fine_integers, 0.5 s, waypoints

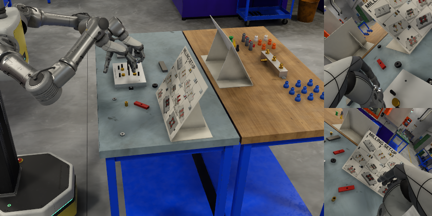R 580 -301 260, 0 0 -100, 100 0 0, 104, tips 9 -10 133, 25 112 135, 7 113 135, -11 113 131. L 695 76 103, 5 -1 -100, -95 30 -5, 3, tips 17 -37 122, 19 -65 124, 7 -48 70, -11 -46 63. Base. Camera 514 -1835 1035, 14 83 -54, 99 -17 0
58048,-30138,26027,-22201,-22208,35,10370,877,-987,13310,2490,11225,13492,654,11269,13534,-1139,11308,13134,69509,7585,10265,-18354,25114,-556,321,1742,-3695,12232,1869,-6454,12401,698,-4819,7010,-1109,-4562,6261,0,0,0

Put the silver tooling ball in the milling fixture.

58057,-30188,26015,-22191,-22205,11,10370,878,-985,13311,2491,11221,13493,655,11266,13535,-1140,11305,13136,70033,497,5291,-17822,25481,-669,0,1738,-4155,12098,1945,-5958,12206,696,-4819,6995,-1107,-4564,6300,0,-3,-1
